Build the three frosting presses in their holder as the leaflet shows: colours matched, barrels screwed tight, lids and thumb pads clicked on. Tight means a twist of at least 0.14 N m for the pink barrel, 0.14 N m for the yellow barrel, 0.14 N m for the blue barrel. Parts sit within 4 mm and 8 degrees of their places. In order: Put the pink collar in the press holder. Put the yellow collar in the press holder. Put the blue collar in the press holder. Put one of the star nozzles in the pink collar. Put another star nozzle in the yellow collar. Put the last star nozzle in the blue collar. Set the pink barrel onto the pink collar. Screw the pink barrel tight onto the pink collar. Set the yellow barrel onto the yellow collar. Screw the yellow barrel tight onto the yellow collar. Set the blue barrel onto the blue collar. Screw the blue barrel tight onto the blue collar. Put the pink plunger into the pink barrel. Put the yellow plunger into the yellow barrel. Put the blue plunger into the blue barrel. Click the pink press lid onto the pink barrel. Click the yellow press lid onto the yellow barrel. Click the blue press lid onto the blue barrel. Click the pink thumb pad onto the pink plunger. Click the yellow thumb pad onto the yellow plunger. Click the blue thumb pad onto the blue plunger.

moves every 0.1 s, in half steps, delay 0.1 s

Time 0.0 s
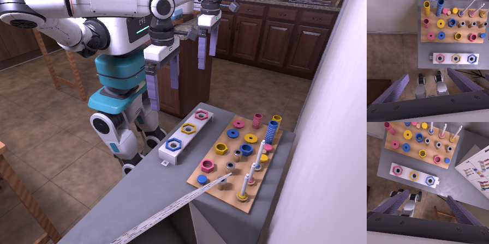C539 R485600401500600500462500408128e412528381 L522596461500600500462500408128e525541535

hold
B501500497
B503500488
B507500475
R499500498 B511500463
B514499452
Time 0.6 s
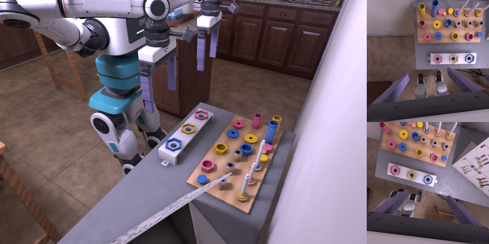C539 R482600398500600500458500409128e409528381 L522596457500600500458500409128e528541530

R499502498 L499500498 B516499443
L498500497 B518499435
B520499430
B521499426
R499500498 B521498424
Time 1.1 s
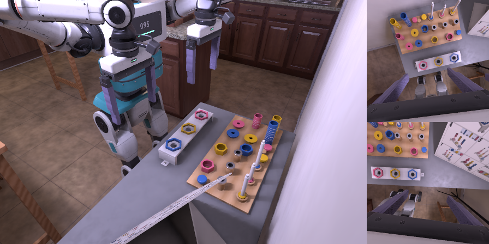C539 R461600381500600500437500423128e389529383 L515596428500600500437500422128e538541501

B521498425
B520498427
B519499431
B517499438
B515499447
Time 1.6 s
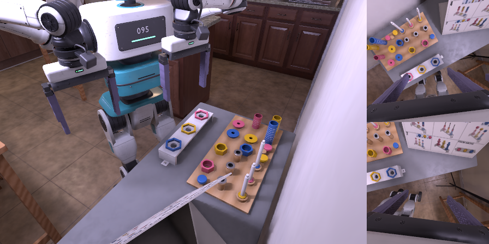C539 R435600370500600500418500443128e365529392 L499596400500600501418500443128e541541464

R501500502 B512500456
B509500467
B506500479
R503498501 L501500502 B503500491
L503500501
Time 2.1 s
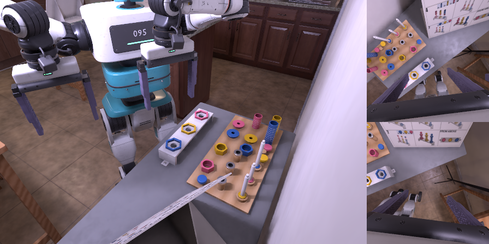C539 R422600367500600500411500454128e354529399 L489596389500600500411500454128e539541443

hold
L501500502
hold
hold
hold
L508514498500504500460
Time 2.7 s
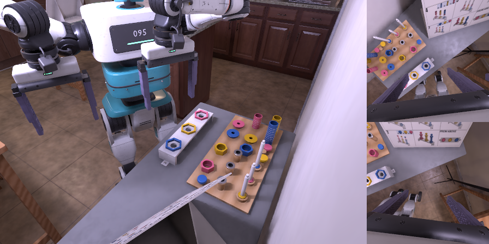C539 R422600367500600500411500454128e354528399 L489596389500600500411500454128e539541443

L518530492500508500460
L533554485500514500460
L546574480500518500500
L552584478500522500500
L555586479498522501500e529544506
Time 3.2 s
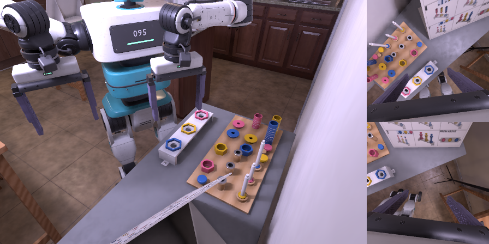C539 R422600367500600500411500454128e354528399 L495605386500600500408500461128e544548443

L555586479497522499500e524540505
L554586477499522498500
L554586477499522498460
L552586478499522498466
L547580481498518501500
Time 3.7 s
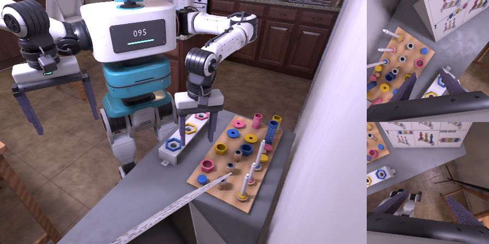C539 R422600367500600500411500454128e354528399 L510629380500600501402500482078e550561444

L537568485498514501500
L521550492499508498500
L507532496e497510499
L499514498e499502498
Le498498501
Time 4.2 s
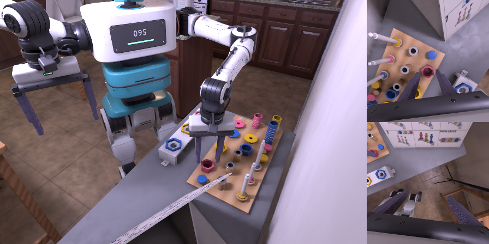C539 R422600367500600500411500454128e354528399 L519648377500600500400500495054e550570444

hold
L500500500
hold
hold
L502508499
L502516499
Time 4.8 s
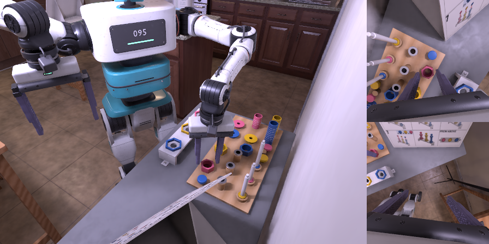C539 R422600367500600500411500454128e354528399 L519648376500600500400500495054e550570444

L502522499
L500522500
L500516500
L500508500
hold
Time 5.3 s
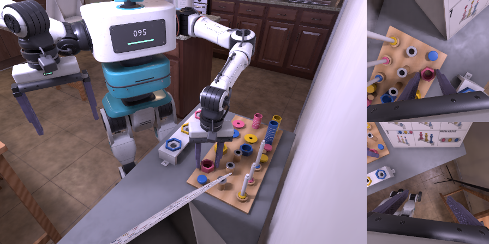C539 R422600367500600500411500454128e354528399 L519653376500600500400500495054e550573444

hold
L500500500500500500460
L500500500500500500460
L500500500500500500460
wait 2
L502500499500500500490
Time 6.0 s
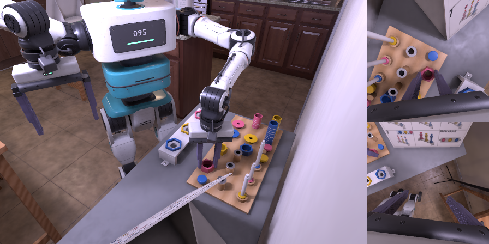C539 R422600367500600500411500454128e354528399 L519653376500600500400500495041e550573444

L500500500500500500490
L500500500500500500490
hold
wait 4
L499484503
L499468510
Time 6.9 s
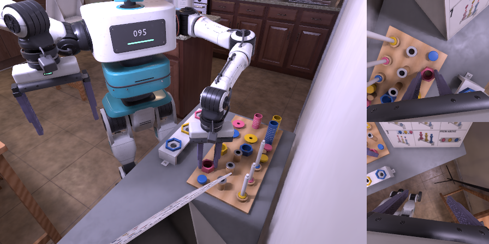C539 R422600367500600500411500454128e354528399 L519654376500600500400500495041e550573444

L500462535
L500464563500502500500e545472541
L499468584501504502500e551470551
L497470597503504501500
L497472602503504501500
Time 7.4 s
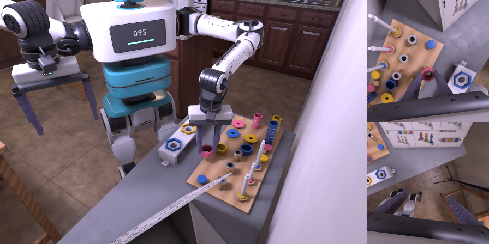C539 R422600367500600500411500454128e354529399 L519644389500600499400500496041e559567452

L498472603503504501500
L498480606503504501500
L498488606503504501500
L498494606503504501500e531490565
L498498603503504501500
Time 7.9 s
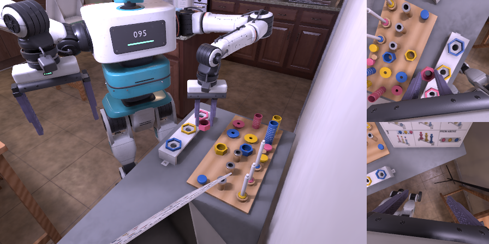C539 R422600367500600500411500454128e354529399 L518638417500600499400500500041e571563470

L498500592503504501500
L499504577503504501500
L499508549
L499514526
hold
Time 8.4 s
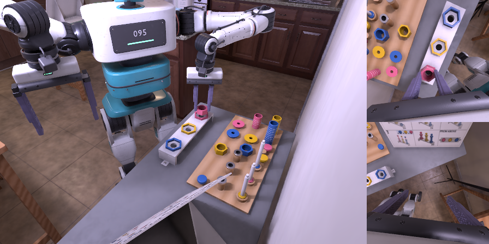C539 R422600367500600500411500454128e354529399 L518639439500600499400500504041e577563485

L499504503
hold
L500500500
hold
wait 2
L499504498
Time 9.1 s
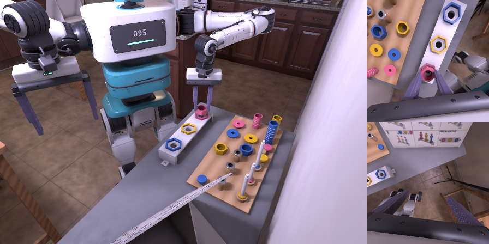C539 R422600367500600500411500454128e354528399 L518640440500600500400500503041e577564486

L499510498
L500516500
L500518500
L500516500
L500512500
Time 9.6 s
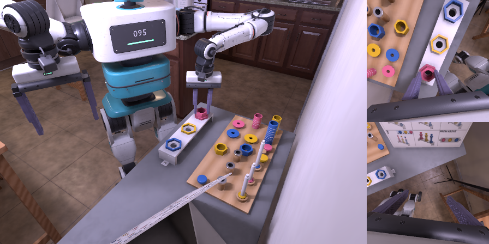C539 R422600367500600500411500454128e354528399 L518643440500600500400500503041e577566485

L500508500
hold
hold
L500502500500500500514
L500502500500500500511
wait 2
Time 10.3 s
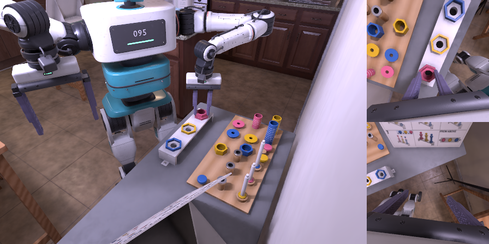C539 R422600367500600500411500454128e354528399 L518645440500600500400500503041e577567485

hold
hold
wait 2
L500484500
L501470497
L507464484500498500500
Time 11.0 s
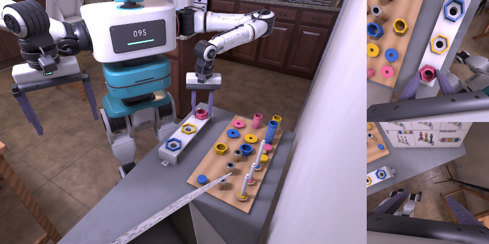C539 R422600367500600500411500454128e354528399 L518644440500600500400500503052e577566485

L513470467500494500505
L521488441500490500500e493490476
L528508418500488500500e489498462
L534518408500488500500e485504455
L534522408499488498497e479506449
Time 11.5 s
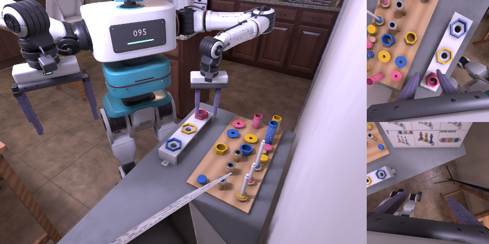C539 R422600367500600500411500454128e354528399 L522639428500600500400500497057e576563480

L533524406499486498500
L533522406497486499500
L532520416497488499507
L527520431497490499500
L516520456
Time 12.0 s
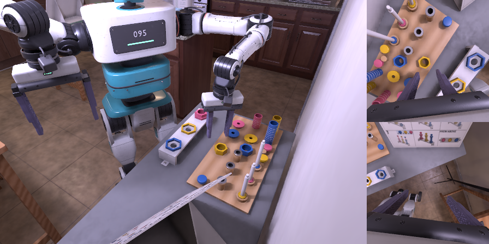C539 R422600367500600500411500454128e354529399 L531645403500600501401500485054e570567466

L507518477
L504512491
hold
hold
L498500501500498500500
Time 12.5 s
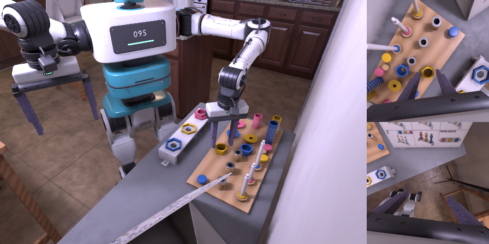C539 R422600367500600500411500454128e354529399 L534648397500600500402500483054e568569463

hold
L500500500
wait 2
L500508500
L501516502
L501522502
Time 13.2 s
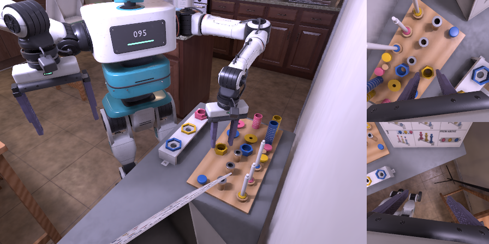C539 R422600367500600500411500454128e354529399 L534649397500600500402500482054e568569463

L500522500
L500516500e498500497
L500508500
hold
L500502500
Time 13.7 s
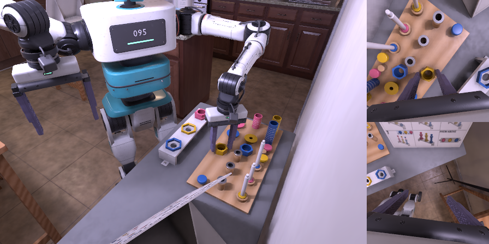C539 R422600367500600500411500454128e354528399 L534653397500600500402500482054e567570462

L500500500500500500460
L500500500500500500460
L500500500500500500460
hold
hold
L500500500500500500490
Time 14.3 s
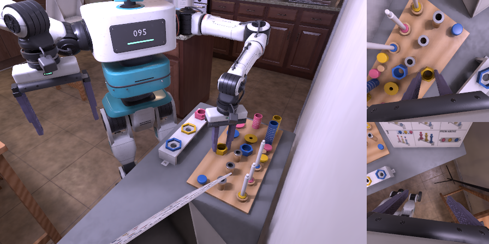C539 R422600367500600500411500454128e354528399 L534654397500600500402500482041e567571462

L500500500500500500490
L500500500500500500490
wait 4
L497486502
L491472505500502500500
L473462518500506500500
L455458534500510500500
L440458545500512500500
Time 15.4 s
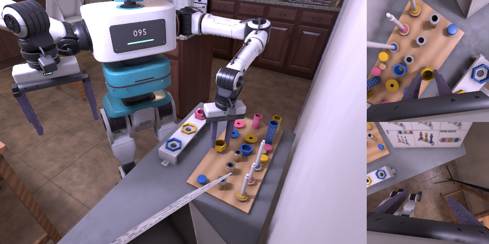C539 R422600367500600500411500454128e354528399 L531648398500600500401500484041e568568463

L431460548500514500500
L426470551503516501500e492480491
L427482553503516501500e490482487
L435492548503514501500e489488486
L448498538501512502500
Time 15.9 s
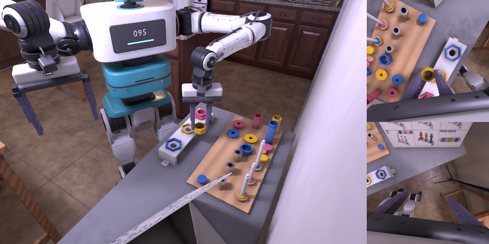C539 R422600367500600500411500454128e354528399 L512639412501600499400501497041e567563463

L466504525501508502500
L481508511501504502500
L491506505
hold
hold
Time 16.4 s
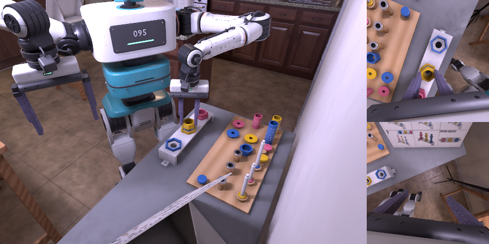C539 R422600367500600500411500454128e354528399 L504640418500600500400500504041e565563460

hold
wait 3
L502506499500498500500
L502510499
L502514499500498500500
L500518500
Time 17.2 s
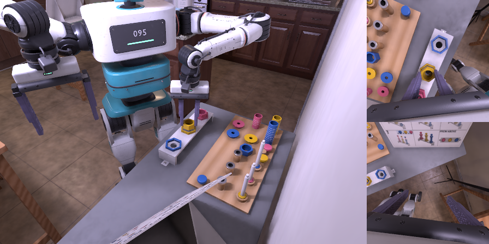C539 R422600367500600500411500454128e354528399 L504641418500600500400500503041e565564460

L500516500
L500514500
L502512499
hold
hold
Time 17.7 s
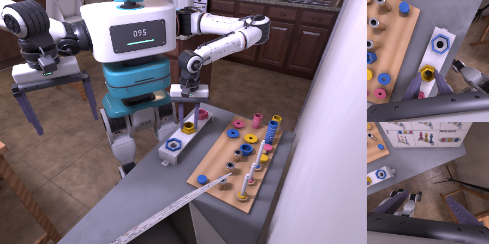C539 R422600367500600500411500454128e354528399 L504645418500600500400500502041e565566460

L502502499499500498514
L500502500499500498511
hold
L500500500
hold
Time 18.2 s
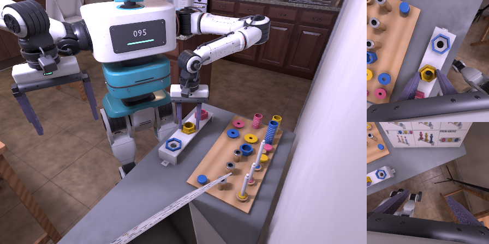C539 R422600367500600500411500454128e354528399 L504645418500600500400500502052e565566460

hold
L500500500
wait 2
L500484500
L502470499
L515464494
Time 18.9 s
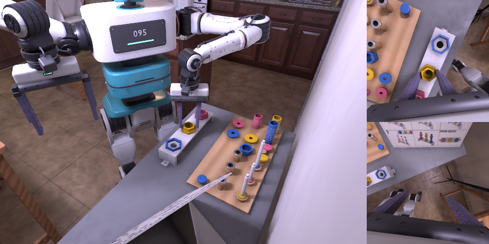C539 R422600367500600500411500454128e354528399 L504643418500600499400500502052e565565460

L534468487500498500505
L559484474
L582500466500498500500
L593510461502496499500e516502528
L595514460502496499497
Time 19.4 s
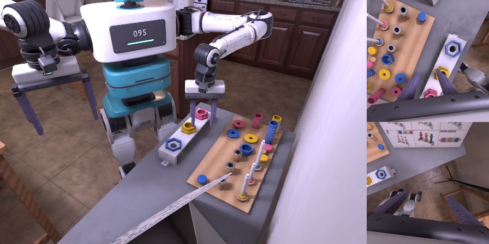C539 R422600367500600500411500454128e354528399 L519638411500600500400500501057e569563466

L593516461
L593518461499498498500
L593518461497496499507
L592518462
L581518464499498498500
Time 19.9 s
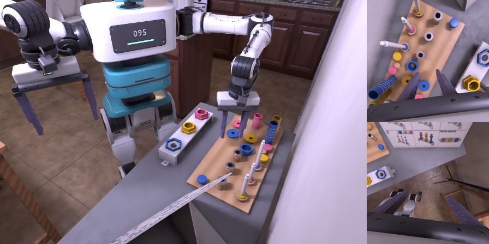C539 R422600367500600500411500454128e354528399 L542642402499600500400499498054e572566470

L564520471499498498500
L538522482499498498500
L515520494e498504497
L503512498e499498498
hold
